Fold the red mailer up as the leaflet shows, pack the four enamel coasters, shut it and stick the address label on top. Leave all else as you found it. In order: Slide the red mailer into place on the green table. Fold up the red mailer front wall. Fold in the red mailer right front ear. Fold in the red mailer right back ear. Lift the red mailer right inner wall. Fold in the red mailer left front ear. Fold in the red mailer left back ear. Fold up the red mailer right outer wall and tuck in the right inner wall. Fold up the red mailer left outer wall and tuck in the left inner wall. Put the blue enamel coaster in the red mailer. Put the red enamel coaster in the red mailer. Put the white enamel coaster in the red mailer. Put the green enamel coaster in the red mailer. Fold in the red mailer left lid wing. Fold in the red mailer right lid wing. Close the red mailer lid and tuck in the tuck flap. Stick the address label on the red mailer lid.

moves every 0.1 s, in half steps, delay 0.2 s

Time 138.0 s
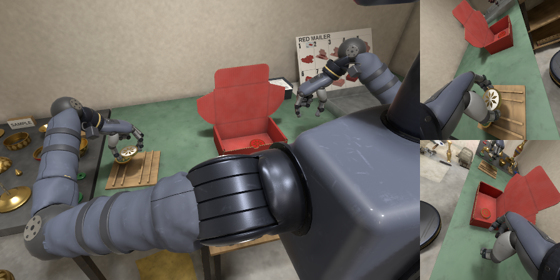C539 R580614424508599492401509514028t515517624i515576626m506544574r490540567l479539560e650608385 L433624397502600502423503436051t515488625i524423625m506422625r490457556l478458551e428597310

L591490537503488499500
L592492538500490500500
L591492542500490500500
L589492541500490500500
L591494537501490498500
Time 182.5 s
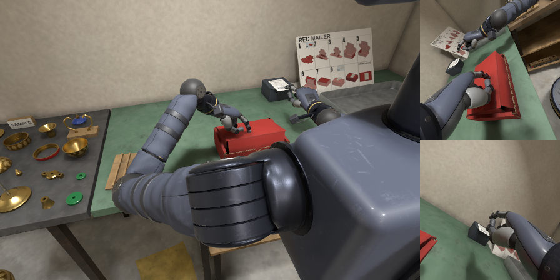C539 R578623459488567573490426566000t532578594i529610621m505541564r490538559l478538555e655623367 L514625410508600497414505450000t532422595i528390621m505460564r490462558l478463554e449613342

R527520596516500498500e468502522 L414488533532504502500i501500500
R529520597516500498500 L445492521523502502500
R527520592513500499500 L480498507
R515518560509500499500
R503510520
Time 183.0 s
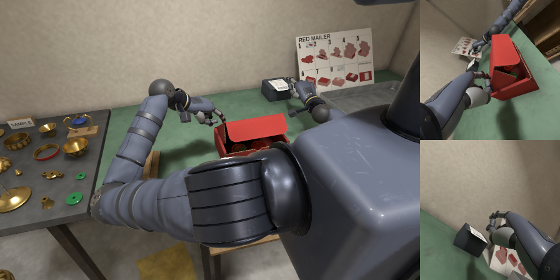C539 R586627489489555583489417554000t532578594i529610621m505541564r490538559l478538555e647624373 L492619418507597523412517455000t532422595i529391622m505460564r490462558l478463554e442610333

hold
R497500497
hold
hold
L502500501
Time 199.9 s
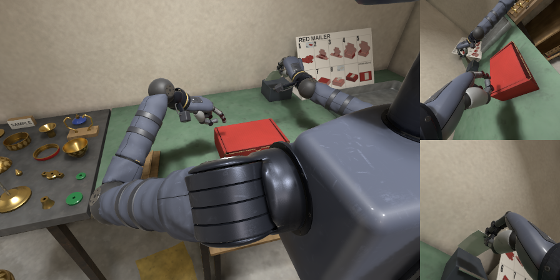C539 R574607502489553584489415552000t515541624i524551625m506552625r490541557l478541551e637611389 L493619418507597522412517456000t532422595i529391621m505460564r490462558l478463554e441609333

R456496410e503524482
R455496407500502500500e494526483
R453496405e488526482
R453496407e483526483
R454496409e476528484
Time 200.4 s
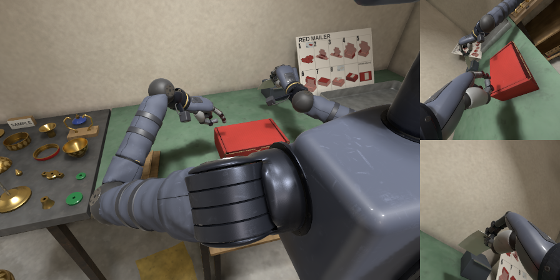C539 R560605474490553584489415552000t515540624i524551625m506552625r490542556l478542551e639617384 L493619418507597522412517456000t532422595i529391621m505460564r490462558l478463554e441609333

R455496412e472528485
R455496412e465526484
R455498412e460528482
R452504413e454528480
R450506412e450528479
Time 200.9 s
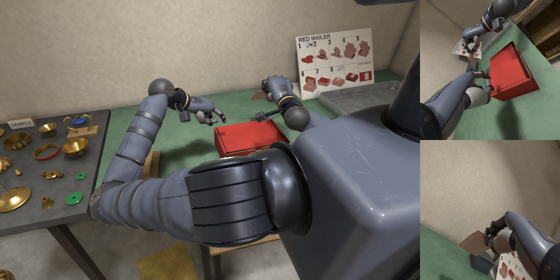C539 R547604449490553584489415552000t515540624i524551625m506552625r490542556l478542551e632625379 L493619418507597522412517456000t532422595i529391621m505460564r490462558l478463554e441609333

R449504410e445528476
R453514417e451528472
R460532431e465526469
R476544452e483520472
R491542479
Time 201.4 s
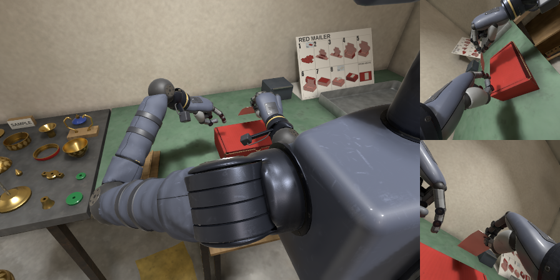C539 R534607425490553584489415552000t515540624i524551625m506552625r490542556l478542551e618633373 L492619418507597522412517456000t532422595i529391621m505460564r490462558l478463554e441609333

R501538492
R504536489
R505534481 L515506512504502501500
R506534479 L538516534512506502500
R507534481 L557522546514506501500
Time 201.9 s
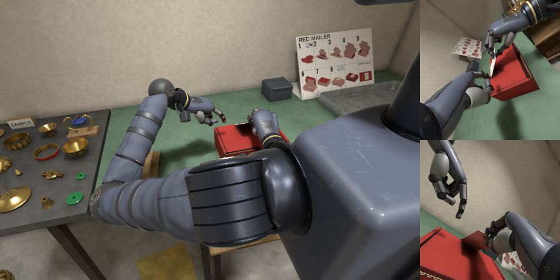C539 R532618419490553584489415552000t515540624i524551625m506552625r490542556l478542551e618637366 L493619419507597523412517456000t532422595i529391621m505460564r490462558l478463554e441609333

R504534484 L566522545
R502524488 L565526538
R500510494t502512496i498494498r500501499e504498501 L561534530
L546530520
L521514506
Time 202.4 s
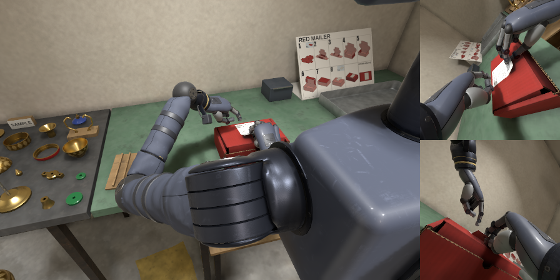C539 R533626415490553584489415552000t515541624i524552625m506552625r490542556l478542551e620639362 L509626430507596529410519460000t532422595i529391621m505460564r490462558l478463554e451614342

hold
hold
L498500499
hold
hold
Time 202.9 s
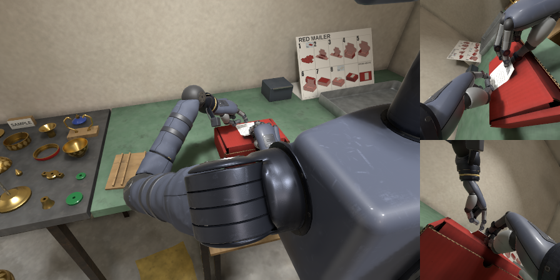C539 R533626414490553584489415552000t515541624i524552625m506552625r490543556l478542551e621639362 L513629432507595529410519460000t532422595i529391621m505460564r490462558l478463554e455616345

L498500499
hold
Ri498493497
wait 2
R501502492
R501502487 L500502500
R500502489 L502514494
L504528491
L501532492
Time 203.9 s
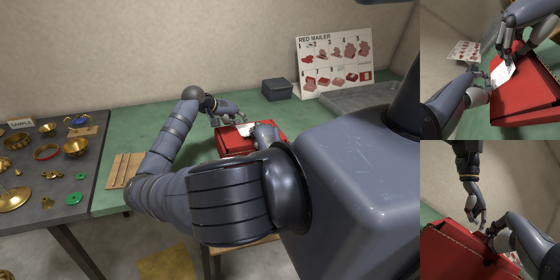C539 R533627413490553584489415552000t515541624i523552625m506552625r490543556l478542551e621639362 L513629432507595529411519460000t532422595i529391621m505460564r490462558l478463554e455616344

L501526496
L502524494
L504522489
L508518473
Rt502509497i499495498m500495498 L511516459i503505502
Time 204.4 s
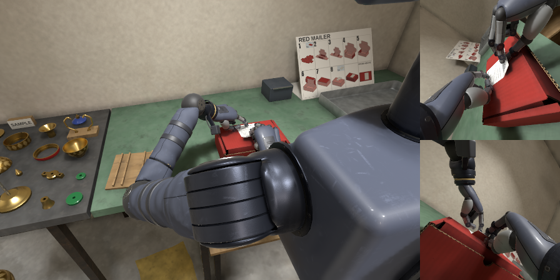C539 R533627413490553584489415552000t515540624i523551625m506551625r490543556l478542551e621639361 L513634430509595530411522460000t532422595i527386619m505460564r490462558l478463554e455619341

Rt501503499i500498499m500498499 L508512469498502506500
Rt500499500i500501500m500501500 Li504509504
Rt500498500i500502500m500502500 Li505510504
Rt500497500i500504500m500504500 L501510496i505511505
Rt500497500i500505500m500505500 Li506510504
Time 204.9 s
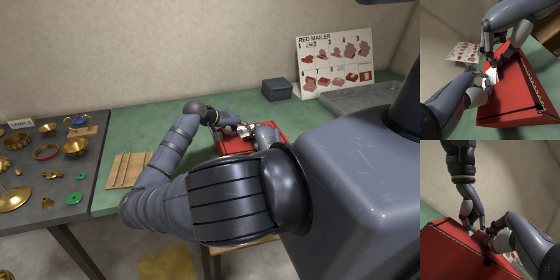C539 R533627412490553584489415552000t515539624i524552625m506552625r490543556l478542551e621639361 L515635424509595531411522459000t532422595i525384618m505460564r490462558l478463554e453620337

Rt500490500i500511500m500510500r500499504l500499504 Li506511504
Rt500490499r500499503l500499503 Li506514505
Rt499490499r500498507l501498506 Li506513505
Rt499493499r500499504l500499503 Li506514505
R499500502498500499500t499496500m500501500 Li507514505
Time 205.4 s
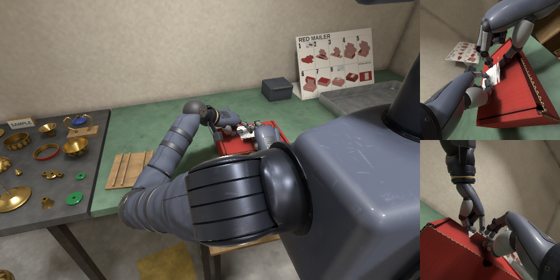C539 R533627412490553584489415552016t515531624i524562625m506562625r490542558l478541553e621639361 L515635424509595531411522459000t532422595i527385619m505460564r490462558l478463554e453620337

R500498504484500496500r500500502l500500502
R502494507469500492500t499500501r500500502 Li506514504
R499496508462500492500t499501501r500500502 Li505514504
R498500510462500492500t498502500r500500502l501500502e470496510 Li505515504
R498500510463500490500t499502500e468494516 L500514496i504516504
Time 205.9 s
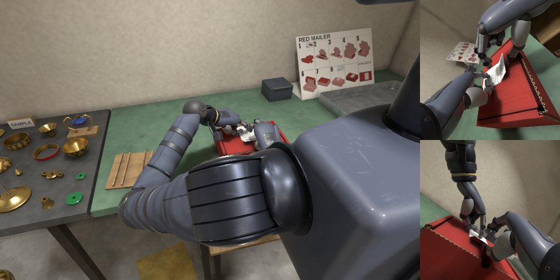C539 R533626413491563577487423562025t516524624i524564625m506564625r490541564l478540557e619640361 L515635424510595531412522459000t532422595i529386620m505460564r490462558l478463554e453620336

R499500508467500491500t499503500e467494513 Li504517504
R500498500480500496500 Li503518505
R502498488493500497500 Li503518505
R505494476t498501500
R507492471 Li501517505
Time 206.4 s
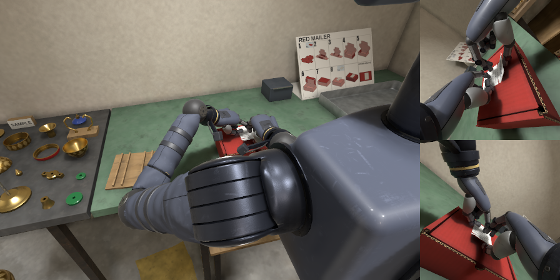C539 R533627414496583555483445582022t516527624i524564625m506564625r490541566l479539559e611639364 L515635424510595531412523459000t532422595i530388620m505460564r490462558l478463554e453620337

R504494480t499501500 Li500517504
Rt501501500
Li499517504
Rt501500500
Li499517505
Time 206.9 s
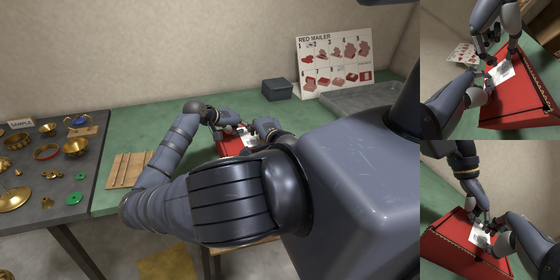C539 R534626408497584554482446582020t514529624i524564625m506564625r490541566l479539559e610640362 L515634424511594531411523460000t532422595i533390621m505460564r490462558l478463554e453620337

Li498517505
hold
Li498517505
Li497517504
hold
Li497516504
Li497516504
R509484504 L495508502i497516504
R528452506 L495488502
R547440518499498502500 L500478489i497515504
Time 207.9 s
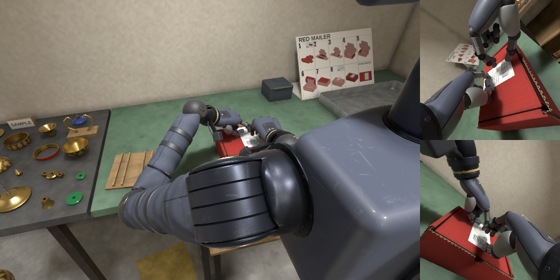C539 R534626408497584554482446582020t515529624i524564625m506564625r490541566l479539559e610639362 L516634424511594531411523461000t532422595i530391621m505460564r490462558l478463554e453620337

R563454537497494503500e549482528 L507484466i498511502
R571468549497492501500e569480527 L511500459i500493499
R572474552497492501500e574480518 L508520475i502486497
R570478553497492503500e577480513 L504528491i502485496
R571480555497492503500e581476508 L499526497i502490497
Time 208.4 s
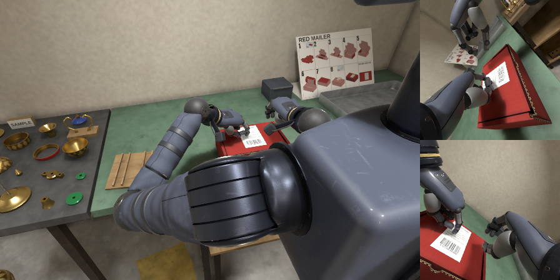C539 R550613417493585552479447582020t515529624i524564625m506564625r490541566l479539559e620636368 L517632417508595530410520460000t532422595i527403625m505460564r490462558l478463554e451619335

R573480556497492503500e582474504 L500510500i502496498
R573480556499492504500e581470501 L503486499
R574482557499492504500 L507476481i502500500
R572482558497492503500 L511480450i501500500
R552484542497494501500 L509502443i500501501
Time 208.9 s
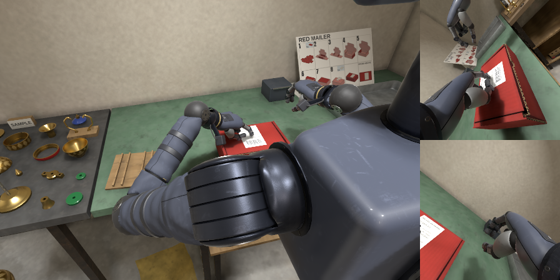C539 R570608432487586549474449582020t515529624i524564625m506564625r490541566l479539559e642629370 L517633416508595530411520460000t532422595i529389621m505460564r490462558l478463554e450620333

R523490518 L505526465
L502534488
L500526500
L497518501i500501500
L499516502
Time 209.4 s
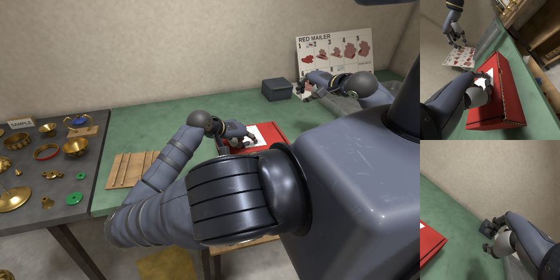C539 R579605439484587547471450582020t515529624i524564625m506564625r490541566l479539559e653623369 L518635407508595530411521460000t532422595i529388621m505460564r490462558l478463554e448621326

L501504503i501504501
R501502503499500502500 L500486500i501505502
L500472500i501505502
R500500500 L499462502
L502470501i499500500
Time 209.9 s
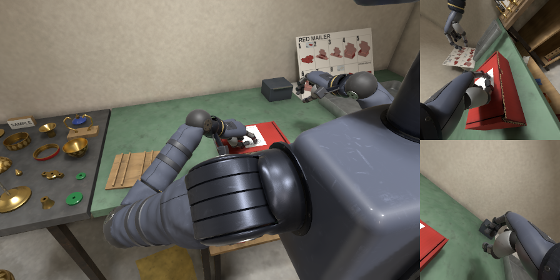C539 R579605439483587547472450582020t515529624i524564625m506564625r490541566l479539559e653623369 L518634407508595530411520460000t532422595i529390621m505460564r490462558l478463554e447621326

L500486500i500499500
hold
hold
L500500500
hold
hold
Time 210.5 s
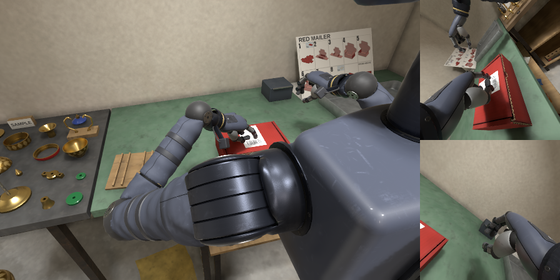C539 R579605439483587547472450582020t515529624i524564625m506564625r490541566l479539559e653623369 L518629407508595530410519460000t532422595i529390622m505460564r490462558l478463554e447619329

R501500498
hold
R501500498
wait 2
Rt500495500i500505500m500505500 L477470498
Rt500487500i500513500m500513500 L453442495498498499500
Rt500479500i500521500m500521500 L435446492496496499500
Rt500479500i500520500m500520500 L422466491493492497500
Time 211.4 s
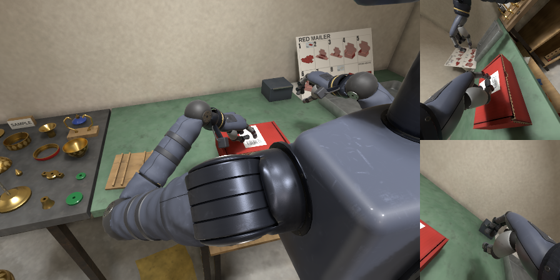C539 R579605439483587547472450582021t515529624i524565625m506565625r490541566l479539559e653623369 L516626407507595530410519460000t532422595i529390622m505460564r490462558l478463554e446618329

Rt500486500 L416476491491490496500e469476464
Rm500506500 L416480489491490496500
L416480489491492496500
L412480489491490496500
L412480489493490497500
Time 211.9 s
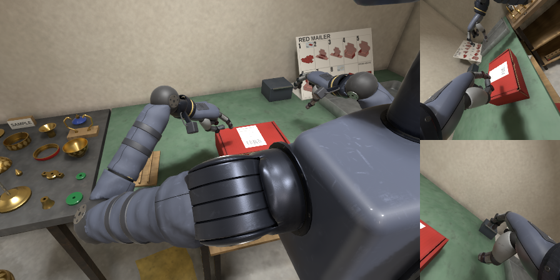C539 R579605439483587547472450582068t515505624i524588625m506588625r490541566l479539559e653623369 L497616404508597525414519453000t532422595i529390622m505460564r490462558l478463554e436609322

L420480490493492497500
L453488495494494498500
L486496499
hold
hold
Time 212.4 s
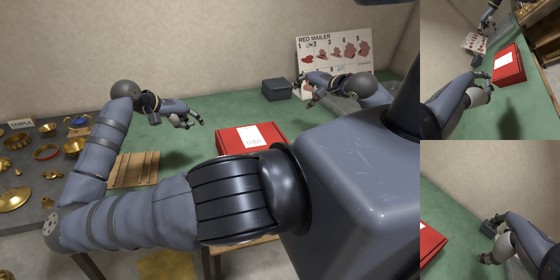C539 R579605439483587547472450582070t515504624i524589625m507589625r490541566l479539559e653623369 L474611402510598518419518445000t532422595i529390622m505460564r490462558l478463554e430602314

hold
hold
hold
hold
hold
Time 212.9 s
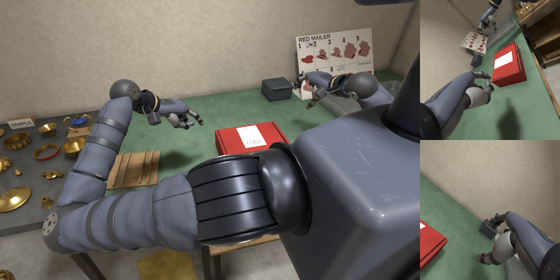C539 R579605439483587547472450582070t515504624i524589625m507589625r490541566l479539559e653623369 L474611402509598518419518444000t532422595i529390622m505460564r490462558l478463554e430602314

hold
hold
hold
hold
hold
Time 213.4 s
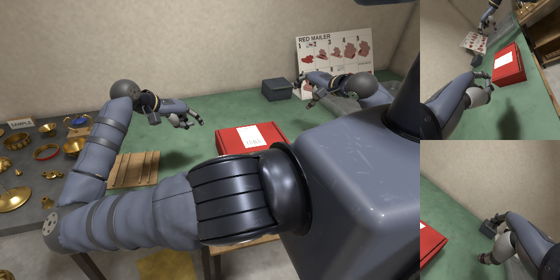C539 R579605439483587547472450582070t515504624i524589625m507589625r490541566l479539559e653623369 L474611402509598518419518444000t532422595i529390622m505460564r490462558l478463554e430602314

done
